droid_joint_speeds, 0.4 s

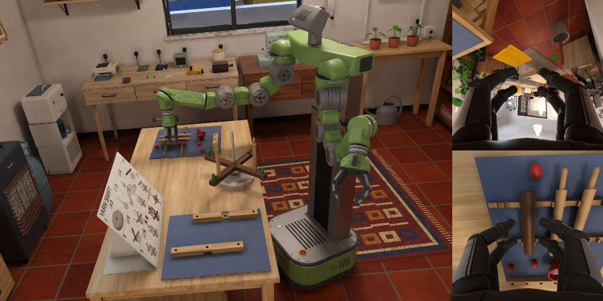R joints 19 48 31 25 133 132 -133, 654 -383 67, 0 0 -100, -41 -91 0, 39, tips 18 -28 147, 18 27 147, -18 27 147, -18 -27 147. L joints 69 -3 75 73 155 126 29, 356 672 242, 54 47 -70, -66 76 0, 37, tips 19 27 146, 18 -26 146, -18 -26 146, -18 26 147. Torso joints 616. Base. Camera 1081 1455 1032, -32 -81 -50, -91 41 -7

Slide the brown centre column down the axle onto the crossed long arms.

[0.01, -0.02, -0.10, 0.05, 0.08, -0.12, 0.07, 0.69, 0.000, 0.000, 0.000, 0.000, 0.000, 0.000, 0.000, 0.000, 0.000, 0.000, 0.000, 0.000, 0.00, 0.00, 0.00, 0.00, 0.00, 0.00, 0.00, 0.71, 0.000, 0.000, 0.000, 0.000, 0.000, 0.000, 0.000, 0.000, 0.000, 0.000, 0.000, 0.000, 0.000, 0.000, 0.000, 0.000]
